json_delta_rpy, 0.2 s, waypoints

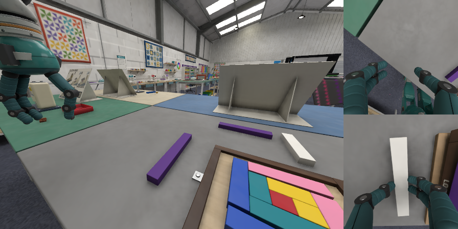R 194 -574 34, 0 0 -100, 93 -38 0, 25, tips 0 -20 145, 12 22 147, -12 22 147. L 415 317 131, 0 0 -100, 26 -96 0, 57, tips 0 38 145, 12 -36 147, -12 -37 147. Base. Camera 201 11 218, 94 11 -33, 11 -99 0

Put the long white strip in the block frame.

{"right": {"position": {"x": 0.6, "y": 2.6, "z": 16.7}, "rotation": {"roll": 0.0, "pitch": 0.0, "yaw": 0.1}, "grip": 0.08, "thumb": {"thumb_x": 0.0, "thumb_y": 10.5, "thumb_z": -3.6}, "index": {"index_x": 0.0, "index_y": -9.9, "index_z": -3.0}, "middle": {"middle_x": 0.0, "middle_y": -9.0, "middle_z": -2.3}}, "left": {"position": {"x": 0.0, "y": 0.1, "z": 0.0}, "grip": 0.46, "thumb": {"thumb_x": 0.0, "thumb_y": -0.1, "thumb_z": 0.2}, "index": {"index_x": 0.0, "index_y": -0.4, "index_z": 0.0}, "middle": {"middle_x": 0.0, "middle_y": -0.4, "middle_z": 0.0}}, "base": {"forward": -0.1, "left": 0.0, "turn_left": 0.0}}
